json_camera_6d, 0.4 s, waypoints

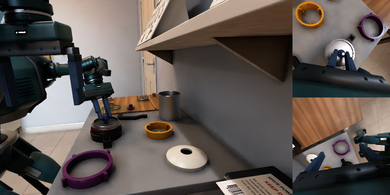R -179 1 296, 4 97 25, -100 2 6, 110. L -152 66 614, 34 92 -18, -77 17 -61, 23. Base. Camera 286, -4 -97 -25
{"right": {"position": [-0.179, 0.001, 0.296], "rotation": [-0.051, 0.248, -0.967, -0.998, 0.024, 0.059], "gripper": 0.110}, "left": {"position": [-0.152, 0.066, 0.614], "rotation": [0.536, -0.352, -0.767, -0.771, 0.165, -0.615], "gripper": 0.023}, "base": [0.000, 0.000, 0.000]}

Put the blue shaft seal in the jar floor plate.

{"right": {"position": [-0.179, 0.001, 0.296], "rotation": [-0.051, 0.248, -0.967, -0.998, 0.024, 0.059], "gripper": 0.110}, "left": {"position": [-0.152, 0.073, 0.616], "rotation": [0.536, -0.353, -0.767, -0.771, 0.165, -0.615], "gripper": 0.000}, "base": [0.000, 0.000, 0.000]}
